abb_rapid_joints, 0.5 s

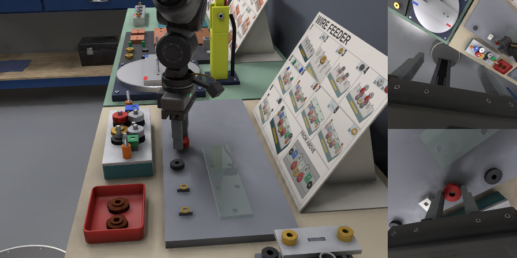R joints 85 42 -120 100 -58 -9 2, 475 -331 42, 0 0 -100, -58 -81 0, 35. L joints 142 -4 -120 96 -50 49 -166, 458 -10 447, 0 0 -100, 0 -100 0, 110. Torso joints 860. Camera 196 -1110 504, 33 82 -47, 93 -38 -2
T_ROB_R: MoveAbsJ [84.9,42.2,-119.5,100.0,-58.0,-9.2,1.9], vmax, fine, tool0;
T_ROB_R: g_MoveTo 34.7;
T_ROB_L: MoveAbsJ [142.2,-4.0,-119.8,95.6,-49.7,48.6,-166.5], vmax, fine, tool0;
T_ROB_L: g_MoveTo 110.0;
Set_torso [860.2];

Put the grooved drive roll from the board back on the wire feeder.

T_ROB_R: MoveAbsJ [91.1,45.5,-117.3,112.5,-65.0,-9.1,10.5], vmax, fine, tool0;
T_ROB_R: g_MoveTo 30.1;
